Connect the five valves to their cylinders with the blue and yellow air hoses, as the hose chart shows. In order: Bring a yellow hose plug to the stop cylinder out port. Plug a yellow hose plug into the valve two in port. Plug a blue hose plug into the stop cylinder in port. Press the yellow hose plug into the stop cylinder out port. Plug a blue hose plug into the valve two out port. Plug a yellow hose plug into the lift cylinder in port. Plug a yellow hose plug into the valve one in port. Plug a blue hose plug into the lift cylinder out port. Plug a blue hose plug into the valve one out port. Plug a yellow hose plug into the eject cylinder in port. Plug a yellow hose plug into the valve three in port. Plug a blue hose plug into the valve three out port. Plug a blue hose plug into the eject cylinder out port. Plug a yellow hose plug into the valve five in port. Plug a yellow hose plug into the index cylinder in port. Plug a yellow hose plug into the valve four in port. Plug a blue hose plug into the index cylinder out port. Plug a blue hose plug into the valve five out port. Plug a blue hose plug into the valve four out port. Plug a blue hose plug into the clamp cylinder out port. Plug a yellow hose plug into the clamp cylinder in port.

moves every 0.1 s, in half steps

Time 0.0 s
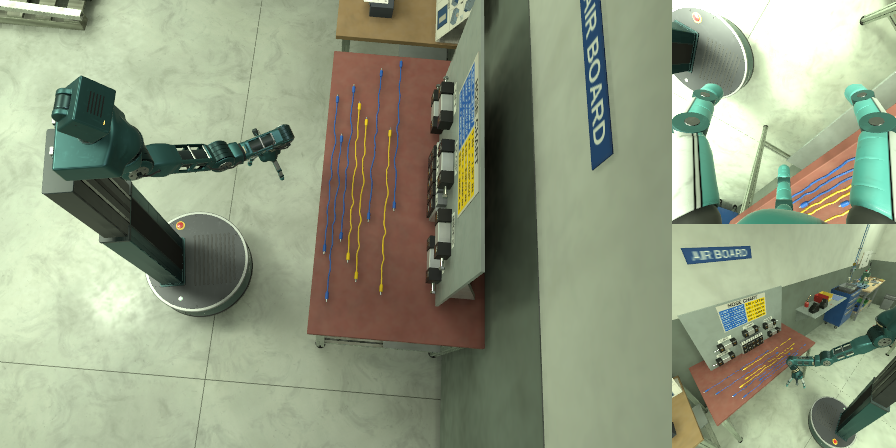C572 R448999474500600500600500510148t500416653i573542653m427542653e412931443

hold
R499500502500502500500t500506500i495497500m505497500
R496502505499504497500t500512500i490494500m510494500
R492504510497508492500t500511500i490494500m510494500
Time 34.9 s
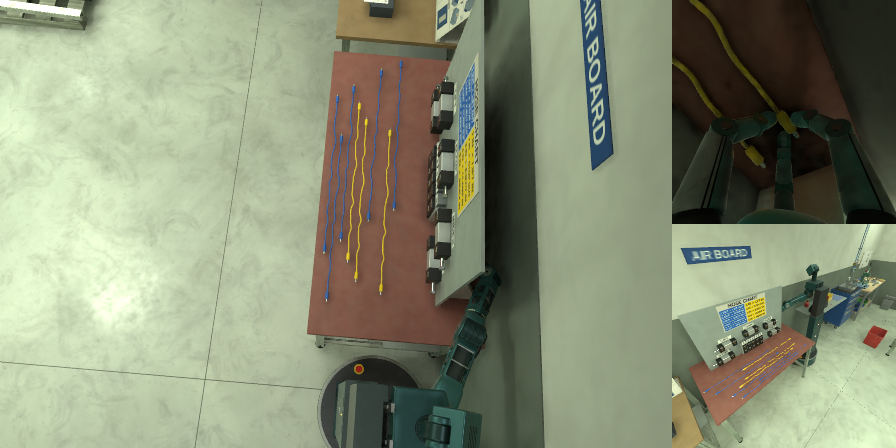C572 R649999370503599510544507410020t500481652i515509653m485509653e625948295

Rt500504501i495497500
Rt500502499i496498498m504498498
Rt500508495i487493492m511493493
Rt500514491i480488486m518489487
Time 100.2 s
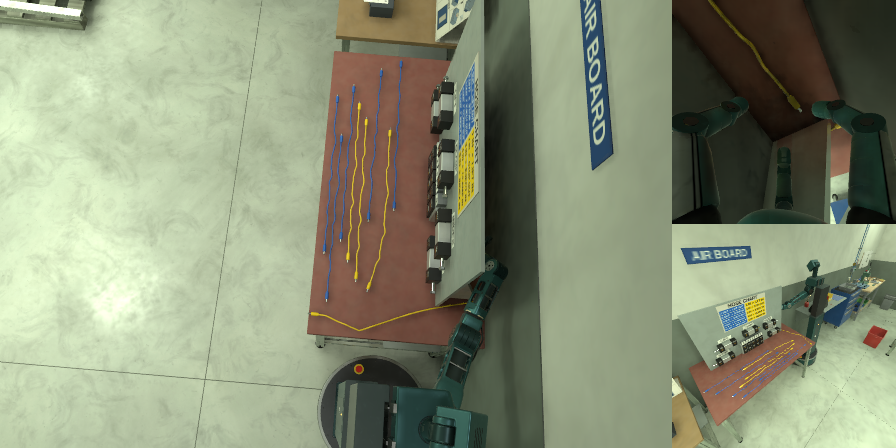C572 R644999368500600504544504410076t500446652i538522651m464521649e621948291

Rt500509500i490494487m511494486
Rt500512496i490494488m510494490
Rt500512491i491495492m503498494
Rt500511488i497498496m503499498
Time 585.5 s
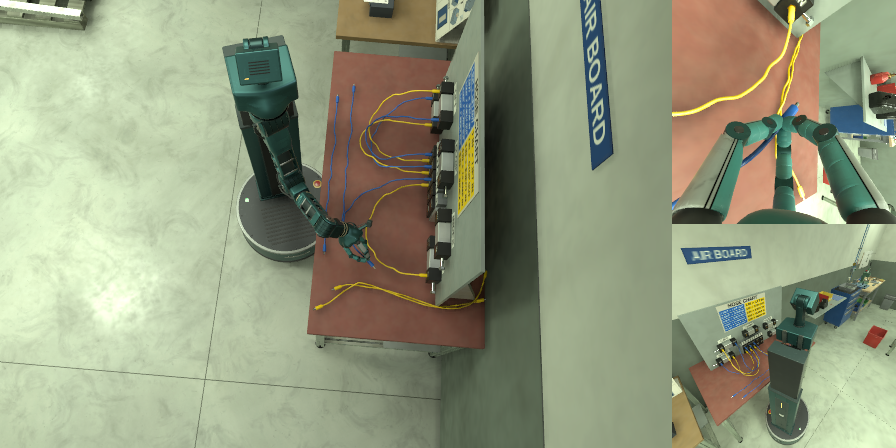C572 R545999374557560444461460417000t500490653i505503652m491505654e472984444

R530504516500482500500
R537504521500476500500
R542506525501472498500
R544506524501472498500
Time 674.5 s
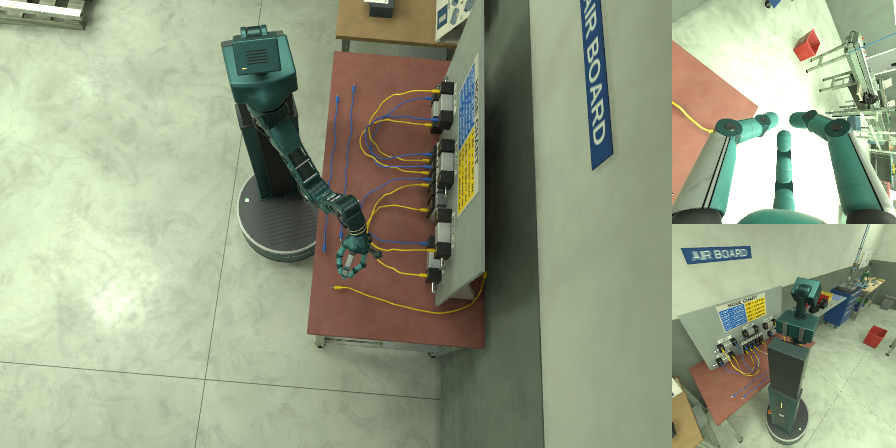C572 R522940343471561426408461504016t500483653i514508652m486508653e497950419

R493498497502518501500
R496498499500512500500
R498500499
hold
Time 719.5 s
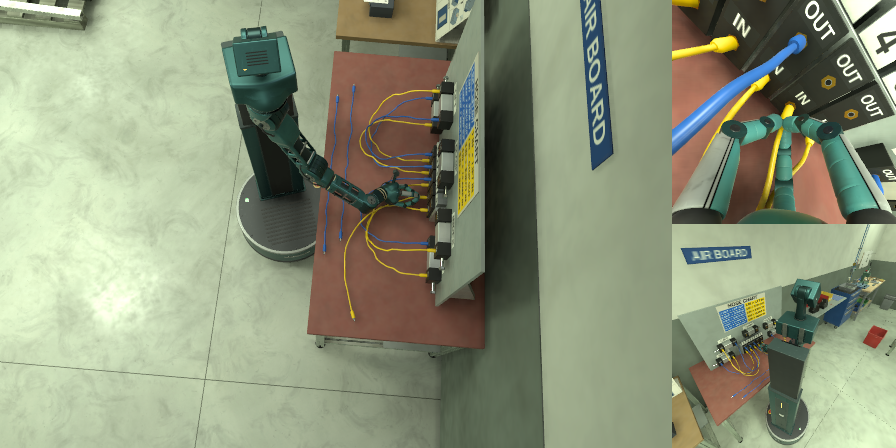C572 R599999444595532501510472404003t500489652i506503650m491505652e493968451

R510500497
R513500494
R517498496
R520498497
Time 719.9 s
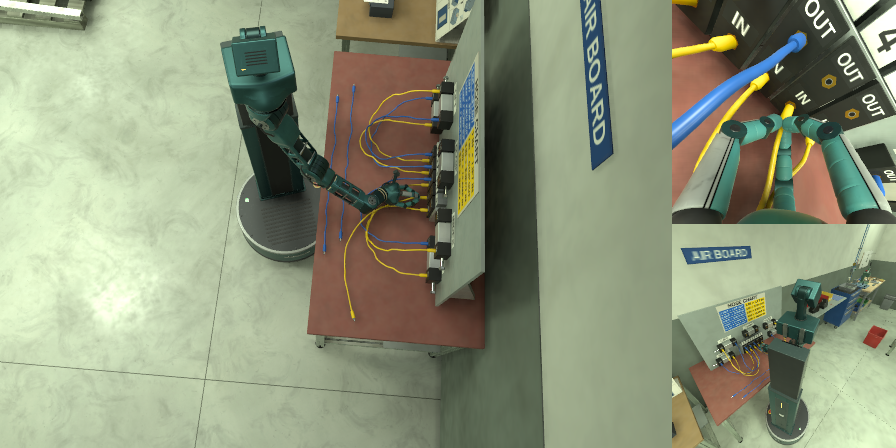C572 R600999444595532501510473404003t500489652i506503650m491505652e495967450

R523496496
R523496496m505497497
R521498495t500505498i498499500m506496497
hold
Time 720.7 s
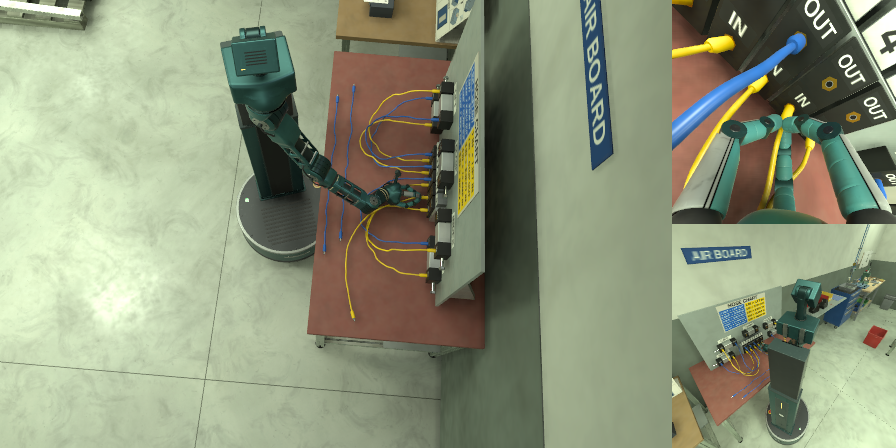C572 R601999444595532501510473404002t500489652i505503650m491505652e497966449

R503496499t500501499i502501501m502499498
R494496500t500497500i506504502m497501500
R486492499t500495500i508505502m495503500
R478478496496498505500t500495500i508505502
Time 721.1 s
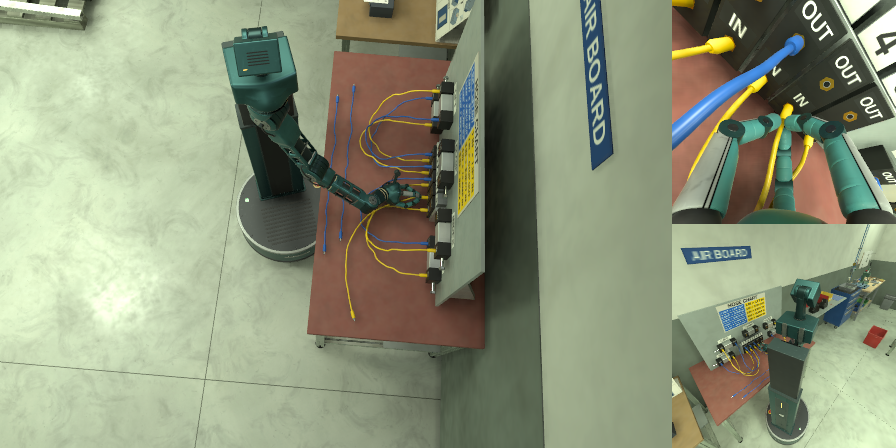C572 R600999443595532501510472404009t500486652i510506651m489506652e493968451

R473462492492498510500t500497500i504503501m496502500
R469450486488500515500m497501501
R464444482487506516500m499500500
R453436477488514519500
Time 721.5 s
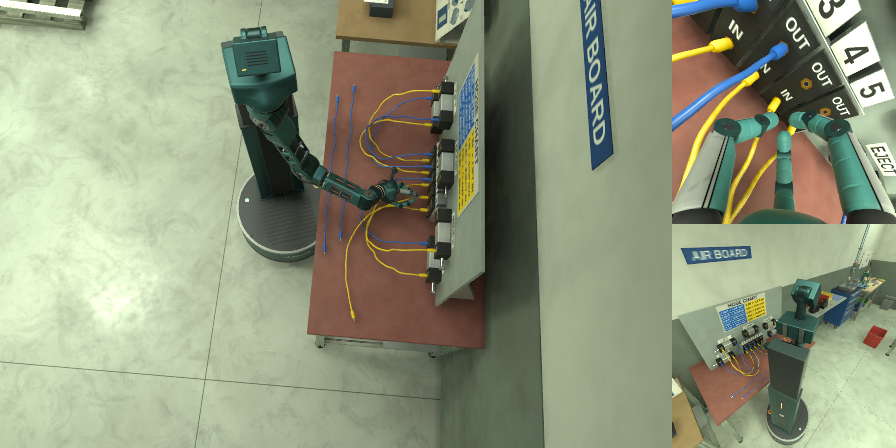C572 R593999441591541497512466407017t500483652i514508652m485509652e484973454

R439432476488522519500m501500500
R430438475487526516500
R430450477488528515500
R435470481491528512500
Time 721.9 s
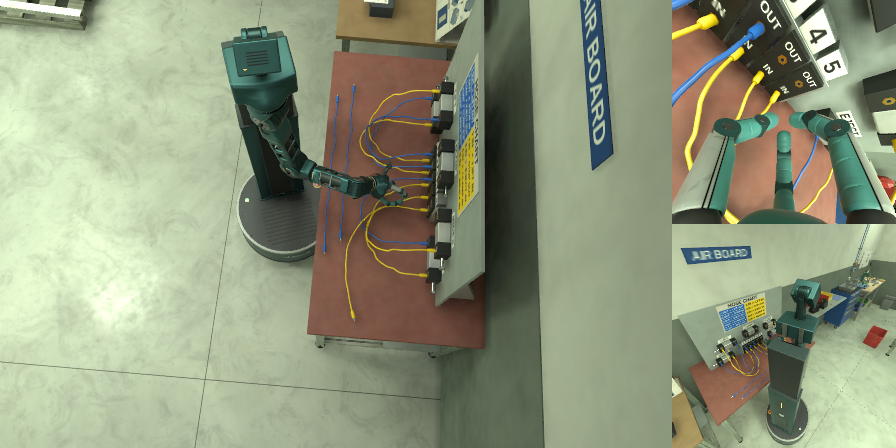C572 R579999435583551478501459409016t500483652i514508652m486508652e473976460

R438488484494528510500
R440500487497530507500
R440502489499532504500
R442502490501534503500
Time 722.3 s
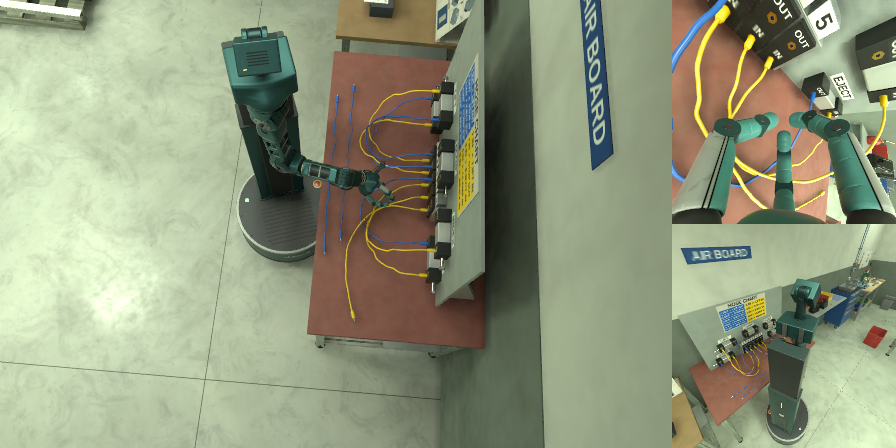C572 R568999431574555462487456411016t500483652i514508652m486508652e462978465

R442502488501536503500
R447504488504538501500
R449506488504538501500
R451506489504538500500
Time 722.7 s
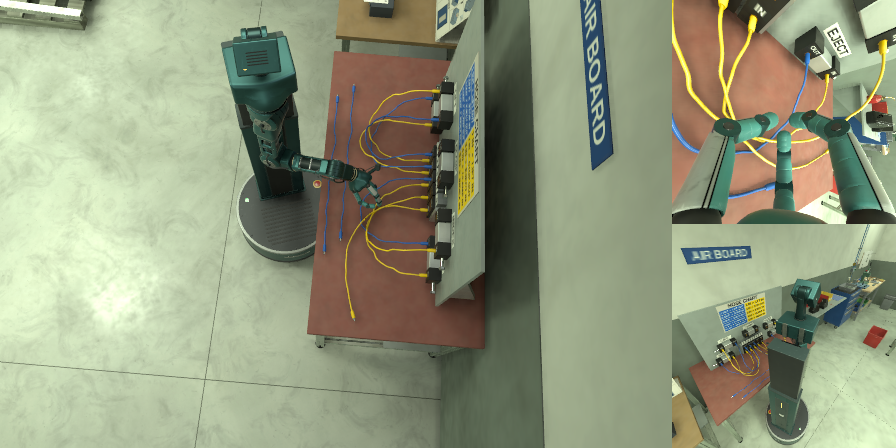C572 R555999428561557445464458417016t500483652i514508652m486508652e453978469

R451506489504538500500
R452506490504536501500
R453508488504534501500
R456512485504532501500
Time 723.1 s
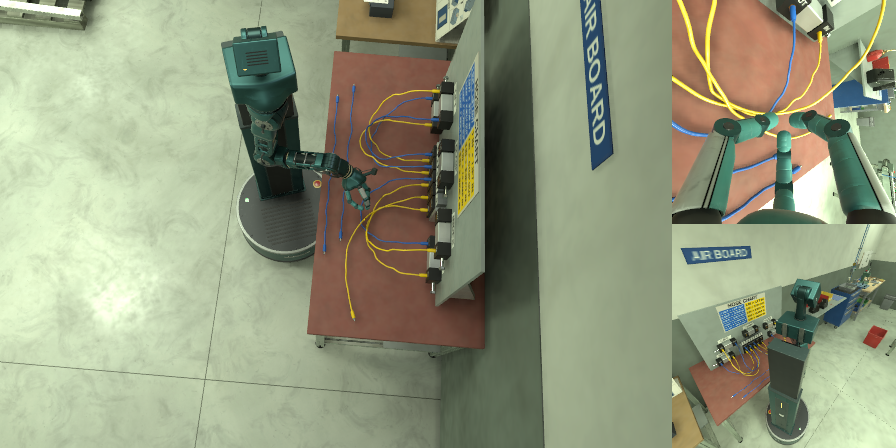C572 R544999425544559433444460428016t500483652i514508652m486508652e447977470

R457518483503532503500
R460524482503532503500
R462530483502532501500
R463536485502532501500
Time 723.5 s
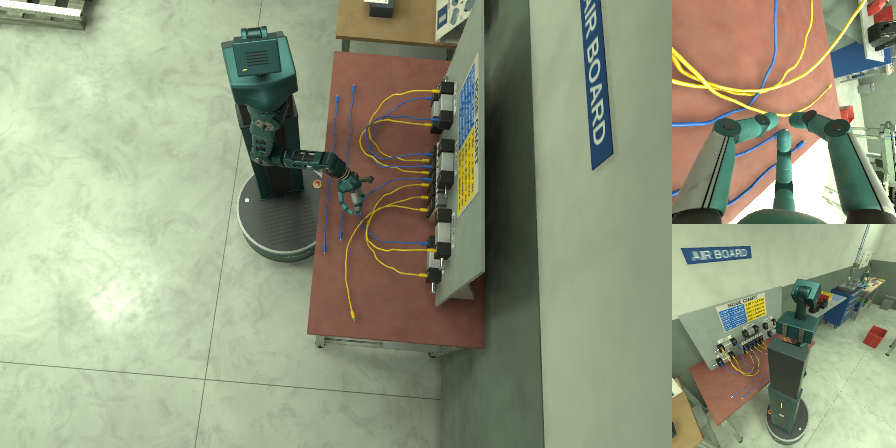C572 R535999421526562426429461442016t500483652i514508652m486508652e444977470

R463540485502534501500
R463544485500534500500
R466546487500532500500
R470544488500530500500
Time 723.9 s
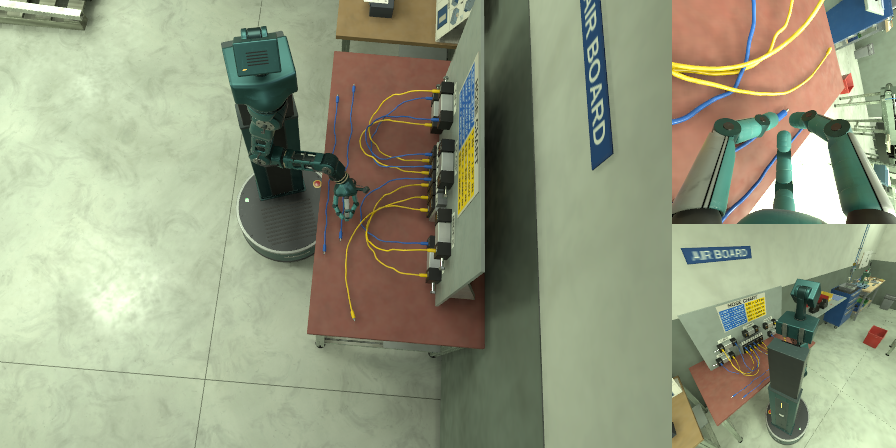C572 R527999418508562422417461461016t500483652i514508652m486508652e443976470

R476540490500526500500
R483528493500518500500
R491516494500510500500
R497508497
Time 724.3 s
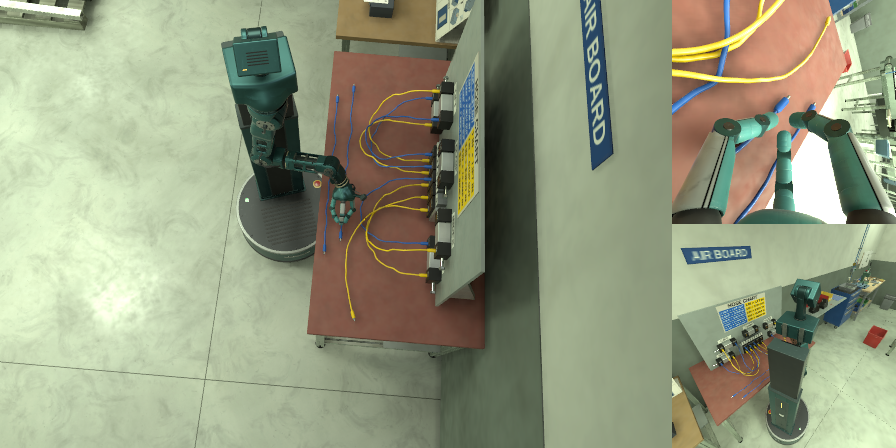C572 R522999416494562422411461475016t500483652i514508652m486508652e444977469

R498502499502502501500
hold
hold
R501502498
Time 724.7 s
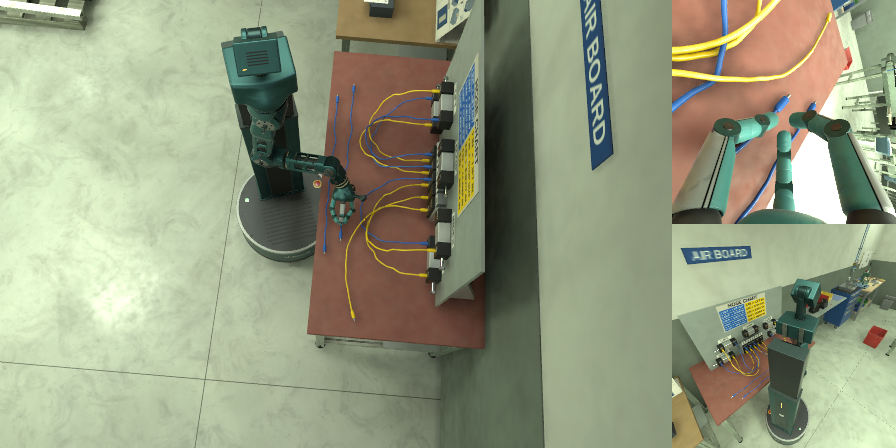C572 R521999416493563422411461476016t500483652i514508652m486508652e445977469

R502506494t500503499i496498498m504497498
R503510486501500498500t500501500i500500501m501500500
R503514482t500503499i496497498m505497498
R503516482501502498500t500499501i501501501m498501501
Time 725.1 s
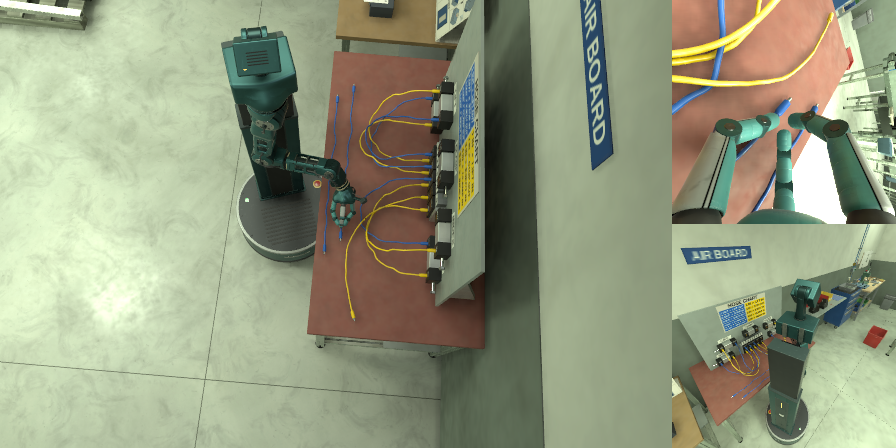C572 R522999414494563423411461476013t500485652i513507652m488507652e446977470

R502518484
R499518487t500499501
R498516488
R498514493
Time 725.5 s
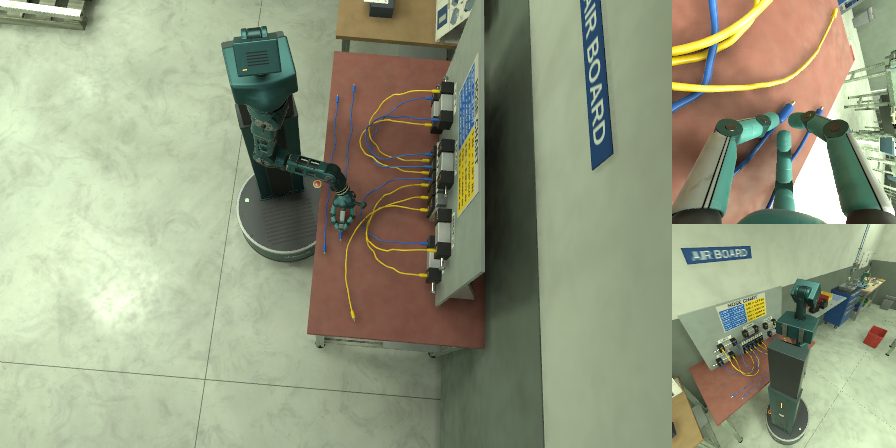C572 R522999411493563423411462477015t500484653i513508652m487508652e447977470

R501512496
R501508498
R501504498
hold
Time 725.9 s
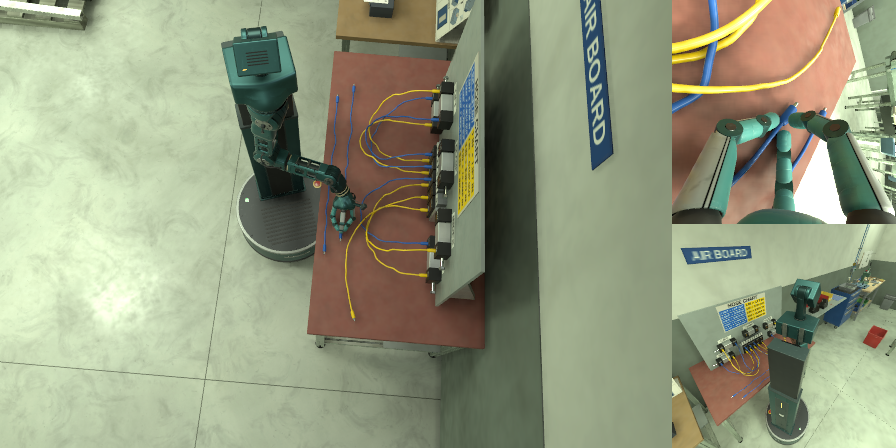C572 R522999410494563423411462476014t500485652i513508652m486508652e448977470

hold
Rt500499500
hold
hold
hold
R499502502
hold
hold
Rt500498501
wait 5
Rt500497501
hold
hold
Rt500503501i496498500m504498500
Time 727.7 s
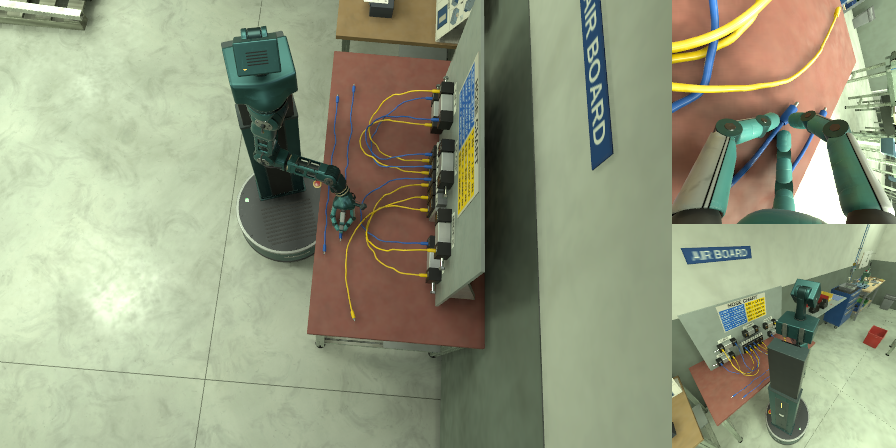C572 R522999410494563423411462476014t500485652i513508652m486508652e448977470

hold
R498504499t500504500i496498500m504498500
R499504497t500505500i496497500m504497500
Rt500505500i496498500m504498500
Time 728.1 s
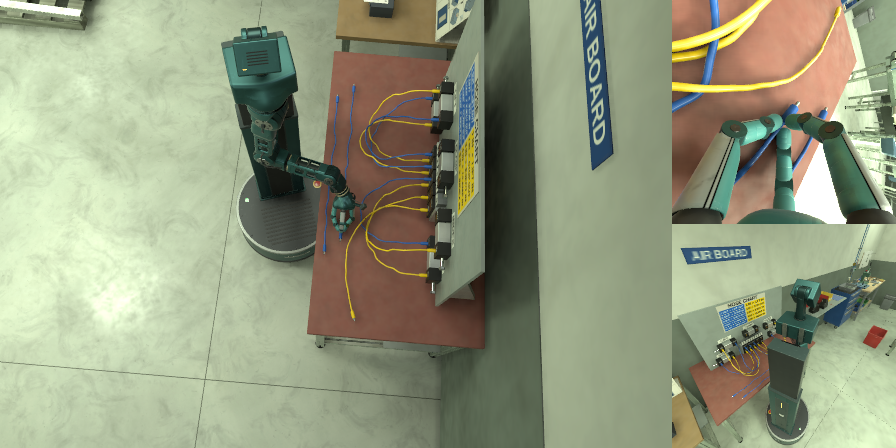C572 R522999410494563423411462476006t500489653i509505653m490506653e448977470

Rt500505500i495497500m505497500
Rt500501499i495497500m506497499
Ri495497500m502499499
Rt500506497i495497497m507496496
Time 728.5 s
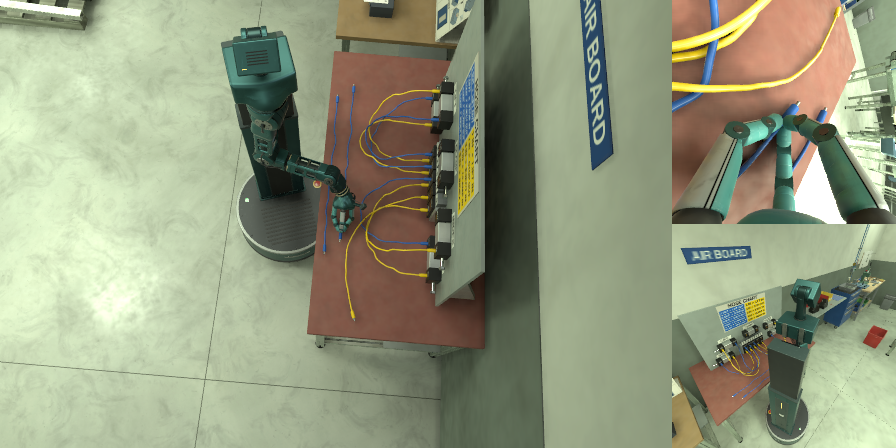C572 R522999410494563423411462476003t500489654i506504654m491505654e448977470

Rt500510496i492495494m510494494
hold
hold
hold
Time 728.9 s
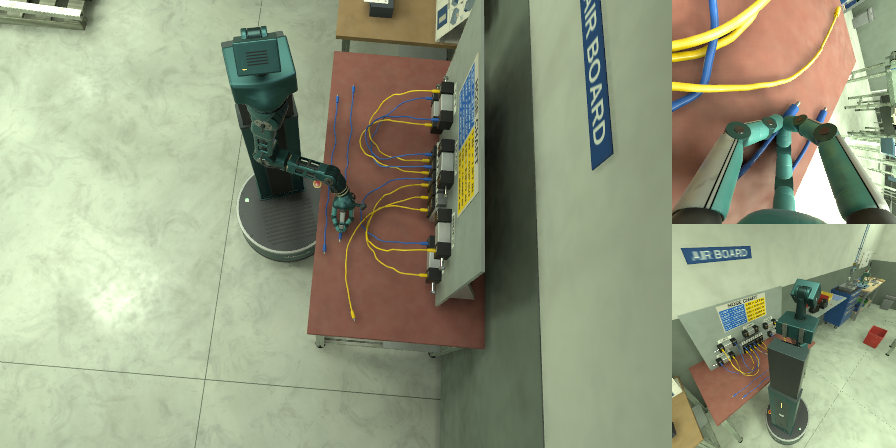C572 R522999410494563423411462476001t500490653i505503652m491505654e448977470

R501500498
R501496498
R501490498
R500486500
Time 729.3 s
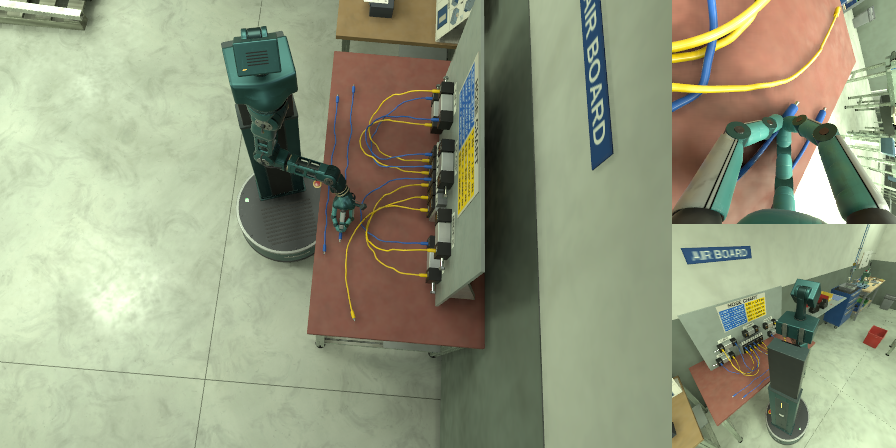C572 R522999410493563423411462476000t500490653i505503652m491505654e448977470

Rt500509496m510494494
hold
hold
hold
hold
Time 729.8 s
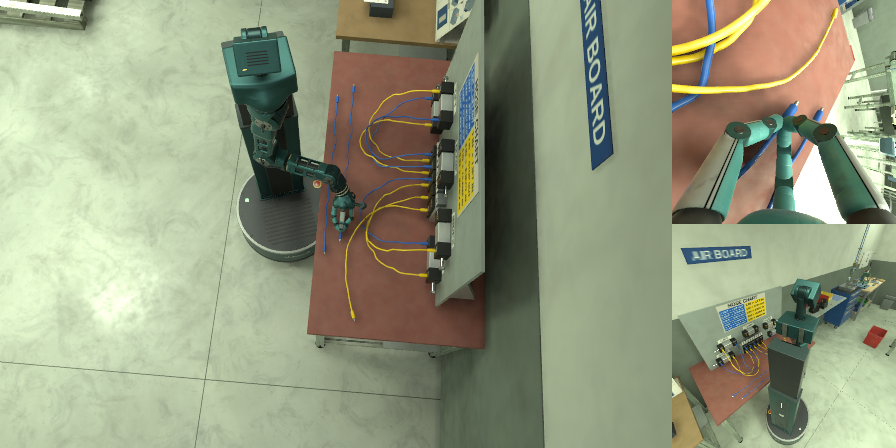C572 R522999410493563423411462476000t500491653i505503652m491505654e447977470

R502498501
R502498501
hold
hold
R500496500
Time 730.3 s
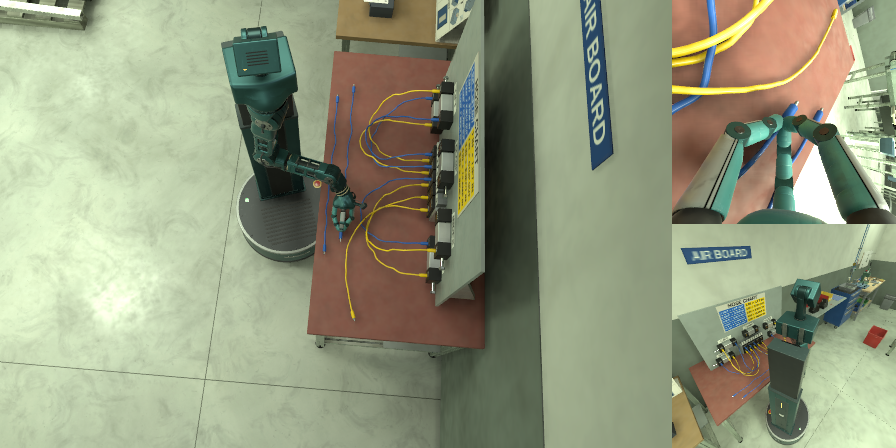C572 R522999410493563423411462476000t500491653i505503652m491505654e447977470

R500484500e500484500
R500468500e500466500
R500452500e500456500
R500446500e500456500
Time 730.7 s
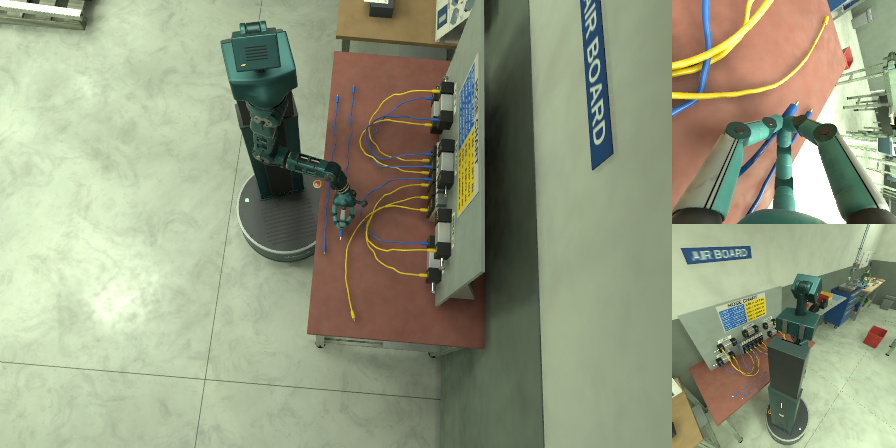C572 R522999410494563423411462476000t500491653i505503652m491505654e447971470

R500452500e500458500
R500458500e500458500
R500458500e500458500
R500458500e500458500
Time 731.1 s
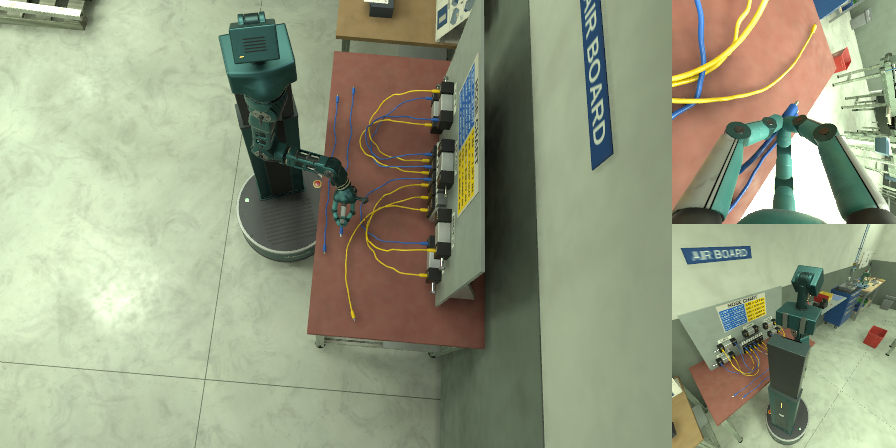C572 R522999410494563423411462476000t500491653i505503652m491505654e447962470

R500468500e500458500
hold
hold
hold
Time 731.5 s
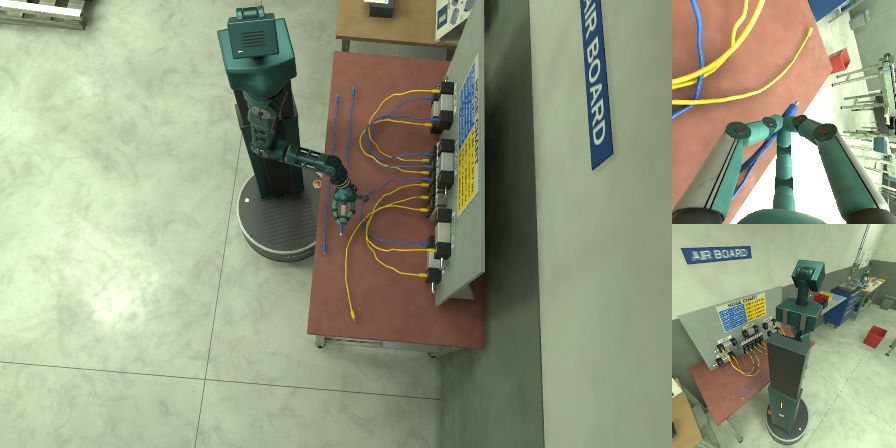C572 R522999410493563423411462476000t500491653i505503652m491505654e447957470

hold
R500498500
hold
R502494501498496499500
R506488502498492499500
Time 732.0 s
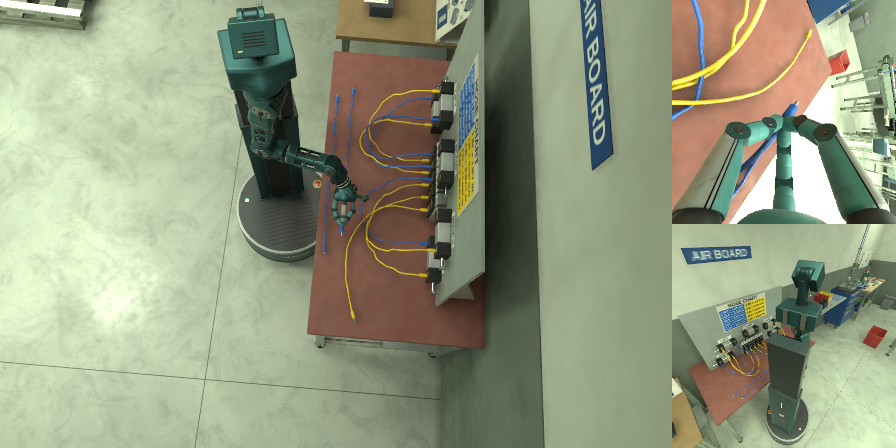C572 R522999410495563422411462475000t500491653i505503652m491505654e447957470

R509480506496486500500
R512472507494482500500
R516466508494476500500
R518462509494472500500
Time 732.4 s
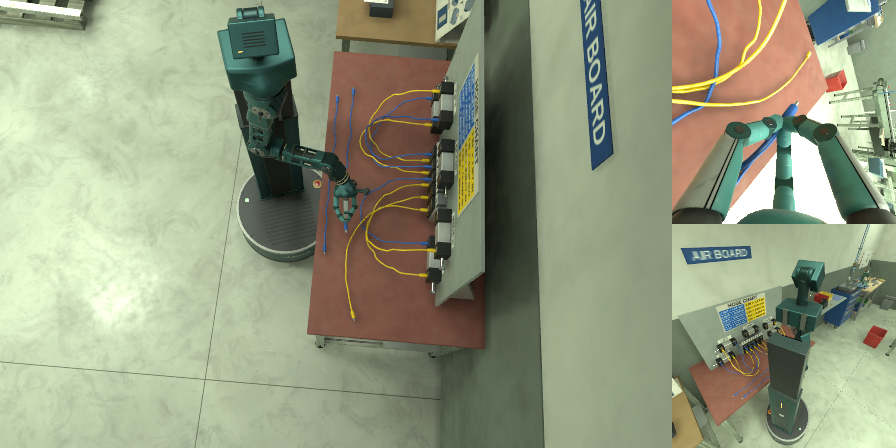C572 R526999412507560420416461464000t500491653i505503652m491505654e444957471

R520462508492470499500
R521464506492470499500
R524466505494470500500
R525466501494470500500
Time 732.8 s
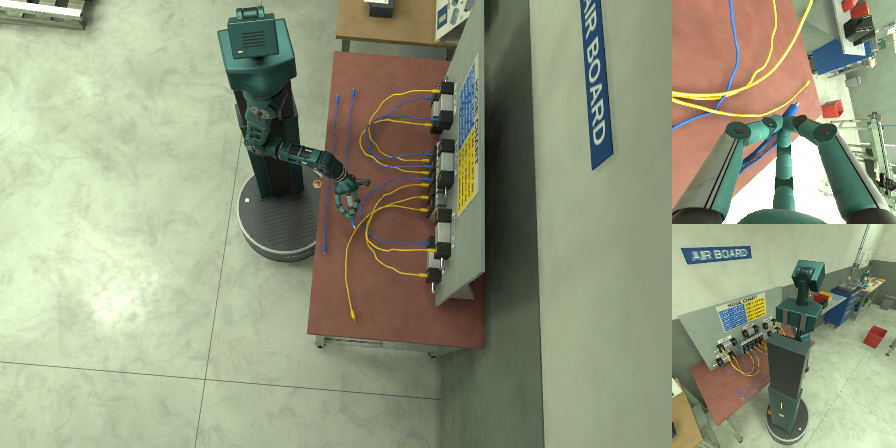C572 R531993413525555420425459448000t500491653i505503652m491505654e442956473

R528468500492470499500
R529470498494470500500
R529472498494470500500
R532470495494470498500
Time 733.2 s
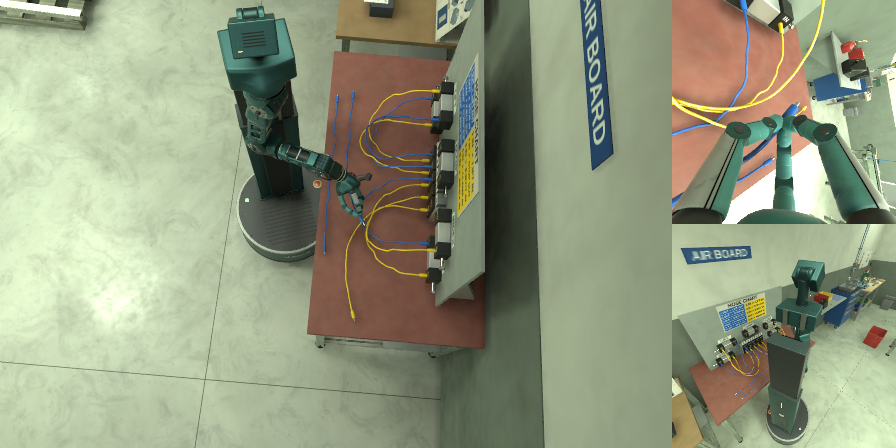C572 R537987413540552424436457437000t500491653i505503652m491505654e443956474

R536472495496470499500
R539472494498470499500
R539472494498470499500
R540472492498470499500
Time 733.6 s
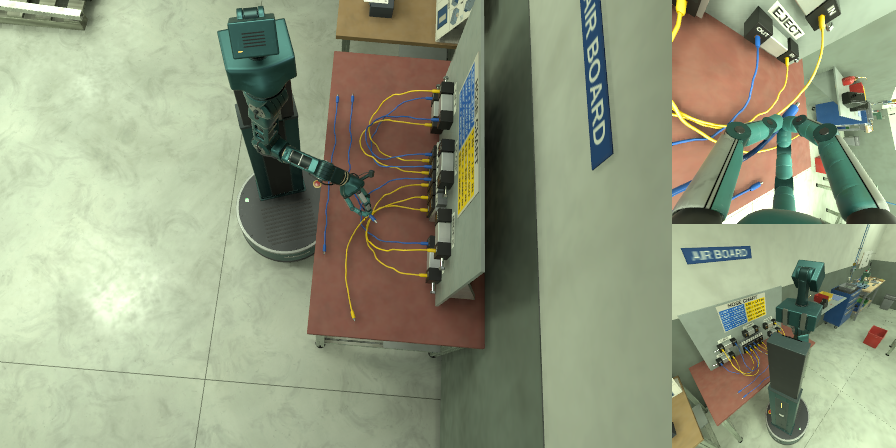C572 R546980412558550435453456424000t500491653i505503652m491505654e449957472

R542476491498468499500
R543480489500468500500
R546480488502468501500
R546480486502468501500
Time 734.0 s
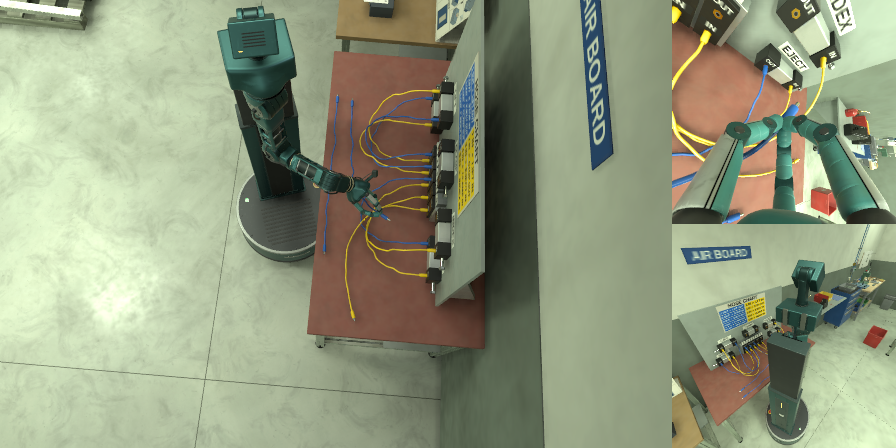C572 R556976411572549451472456415000t500491653i505503652m491505654e459958466

R544482487502472501500
R539484489502476501500
R529488492502482501500
R517494494500488500500
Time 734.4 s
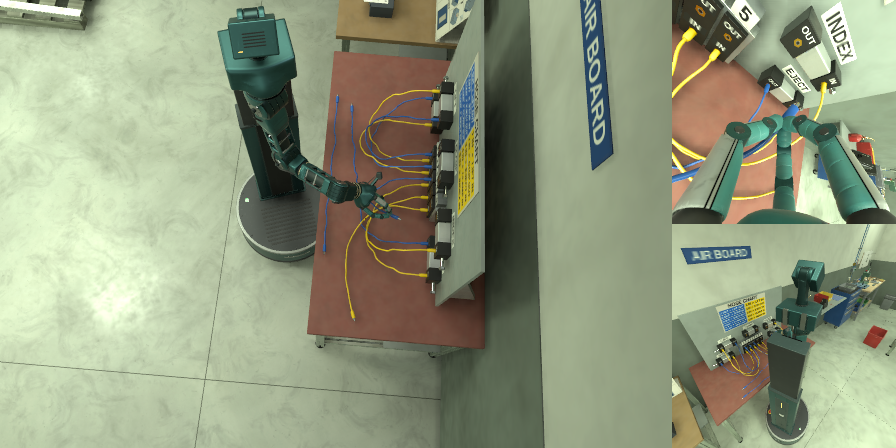C572 R564973409578550463486457411000t500491653i505503652m491505654e468957458

R507498498500494500500
hold
R500498500
hold
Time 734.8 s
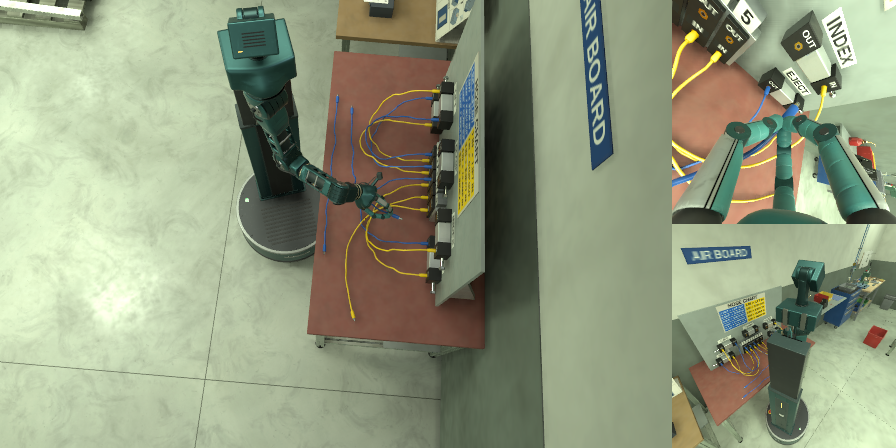C572 R564973409579550465487457411000t500491653i505503652m491505654e469956456

hold
R507500498500496500500
R518498498501490503500
R531496497502482505500
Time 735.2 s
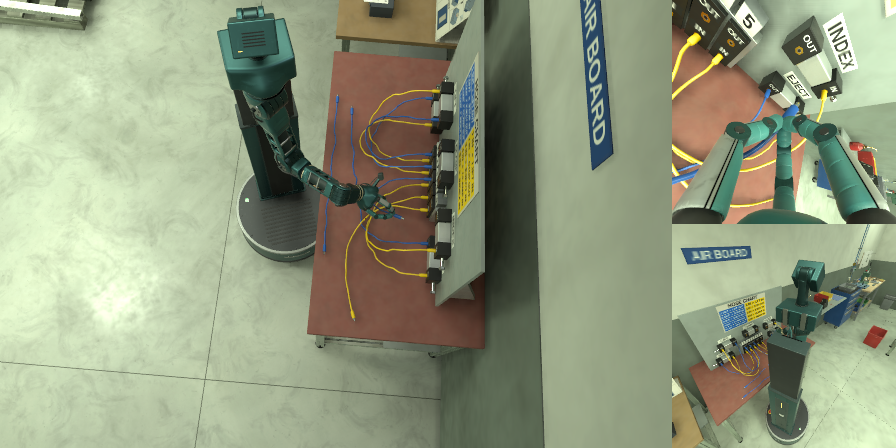C572 R566973409580551469492457410000t500491653i505503652m491505654e471956455

R545494494502476505500
R554494493502472507500
R558496495502472507500
R555496496502474507500
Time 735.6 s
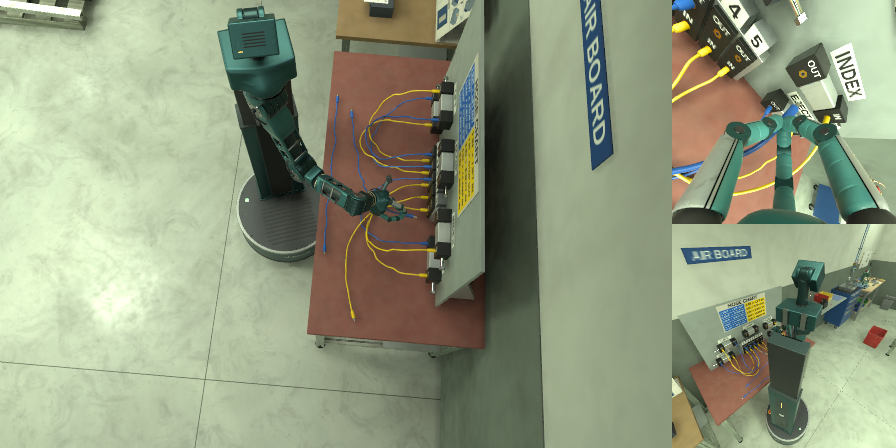C572 R578972408582555485512458410000t500491653i505503652m491505654e483951445

R549496496502476505500
R543496495502482505500
R536498495501486503500
R529500496501492503500
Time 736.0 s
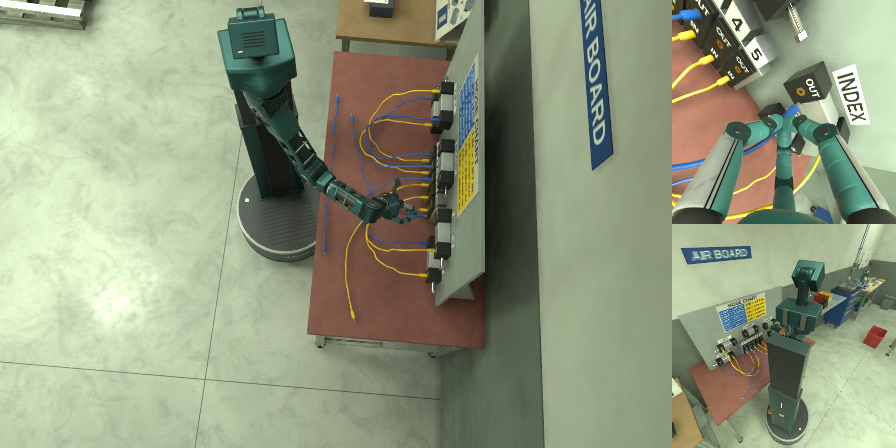C572 R587971408582557496524460412000t500491653i505503652m491505654e493944437

R522504498
R518510498
R512516498
R507512498
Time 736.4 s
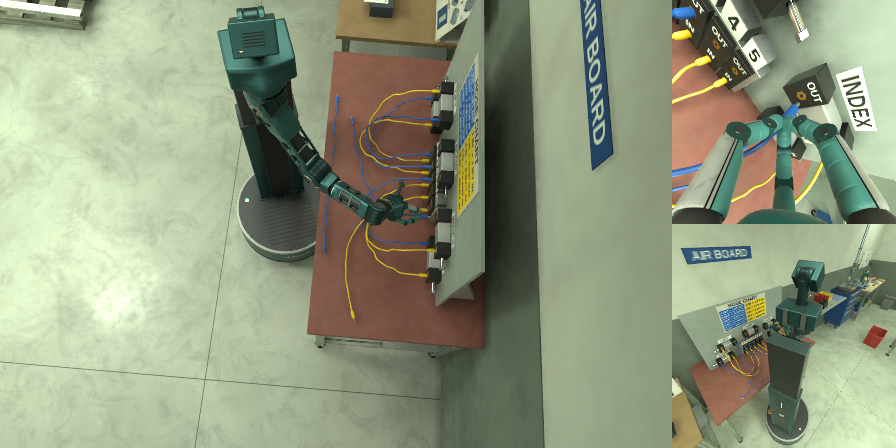C572 R590974408581558497525460412000t500491653i505503652m491505654e496942435

R504508500
hold
hold
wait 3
R498500499
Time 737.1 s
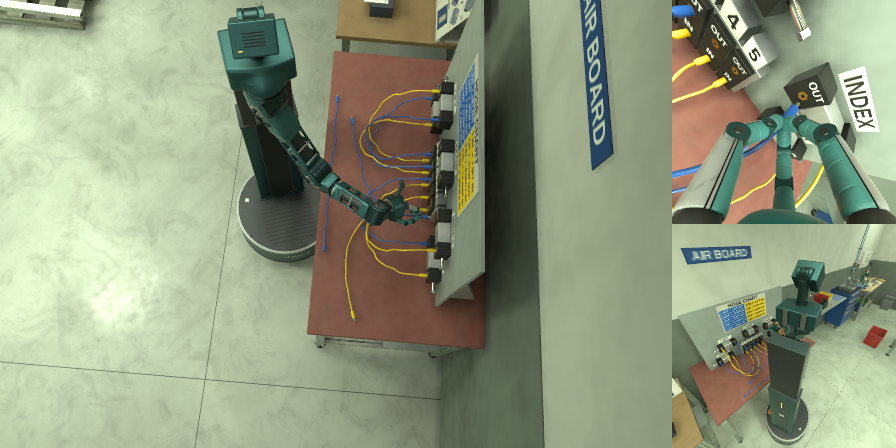C572 R590975408582558497525460412000t500491653i505503652m491505654e497942435

hold
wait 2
R506500500499498502500
R513498499499496502500
R518498498499494502500
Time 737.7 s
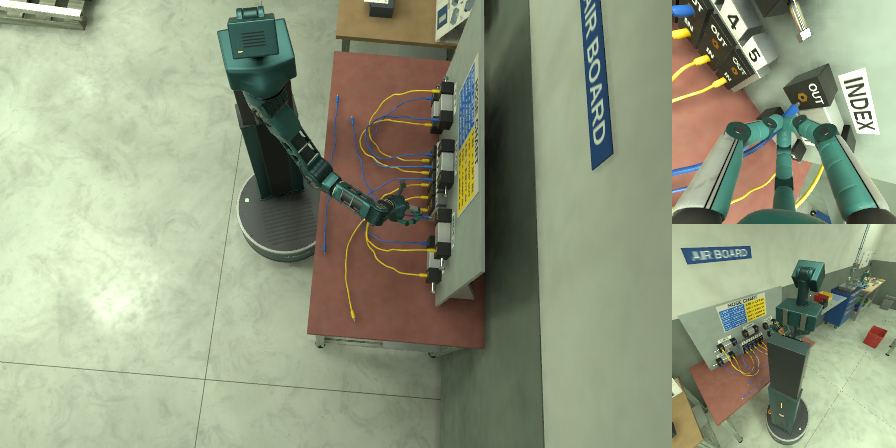C572 R592974407581558498526460412000t500491653i505503652m491505654e498941435

R516500498501496503500
R513498499
R509498499
R507498498
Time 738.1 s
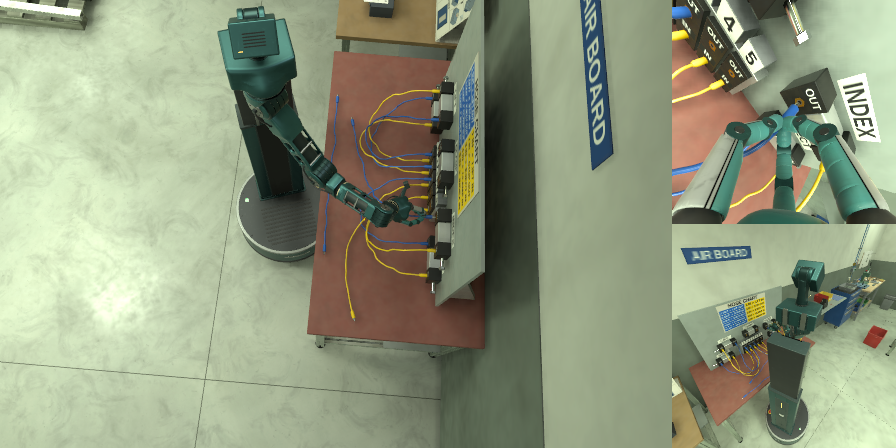C572 R595974407581559499528461413000t500491653i505503652m491505654e501938433

R504500500
R504500500
R507500498
R507500498
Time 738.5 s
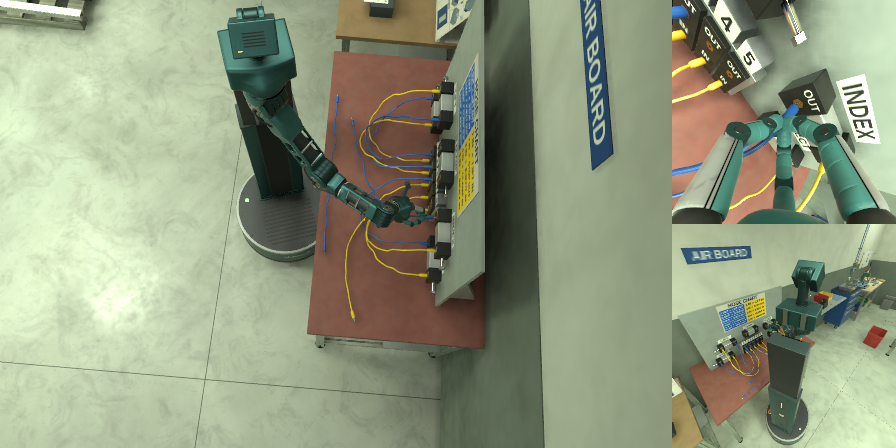C572 R596974407581559499528461413000t500491653i505503652m491505654e502937433

R507500498
R509498499
R509498499
R508498501
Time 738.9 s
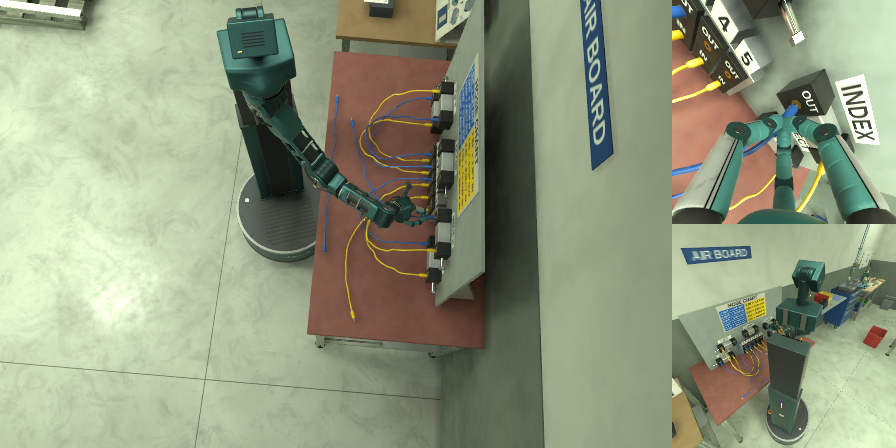C572 R596974407580559499528461413000t500491653i505503652m491505654e503936432

hold
hold
hold
hold
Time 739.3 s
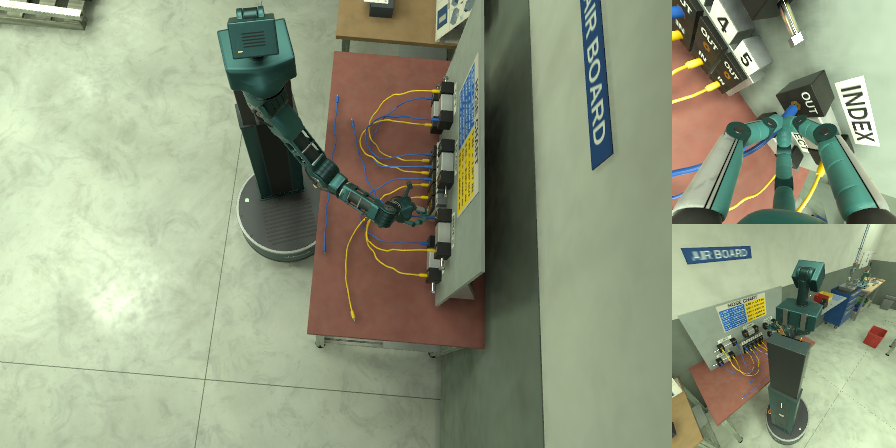C572 R597974407580559499528461413000t500491653i505503652m491505653e503936432

hold
Rt500508496m509495495
Rt500504497i497499498m506497496
Rt500497499i505503500m499501498
Rt500493499i510506500m495503499
Rt500493500m494503500
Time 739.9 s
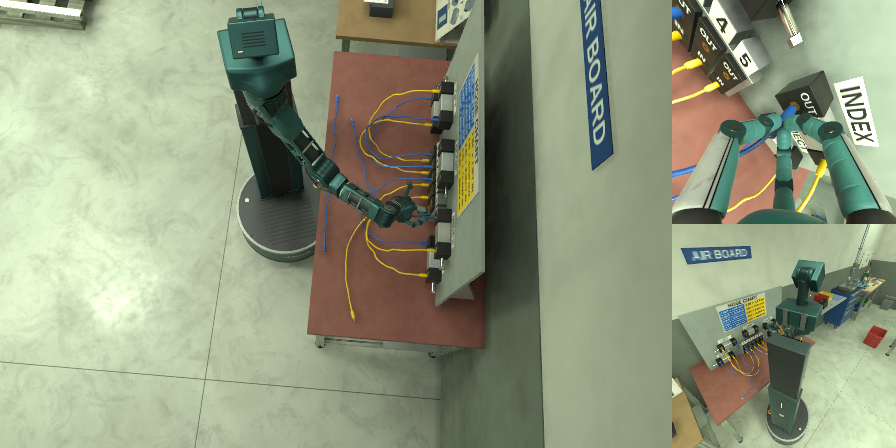C572 R597974407581559499528460413006t500487652i508505652m490506652e503936432

Rt500494500i507504501m495503500
Rt500498500
hold
hold
R497500501
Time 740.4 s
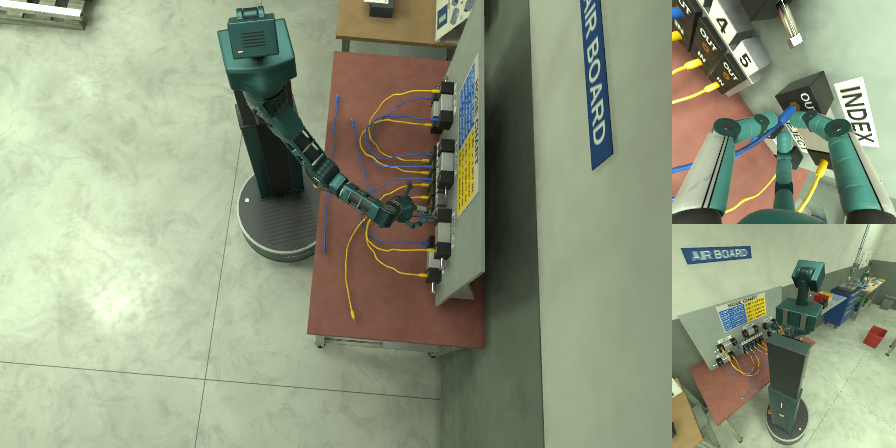C572 R597974407581559499528460413018t500482652i515509652m485509652e503936432

R496502500
R496504499498502493500
R498504499498502484500
R498504499498504478500
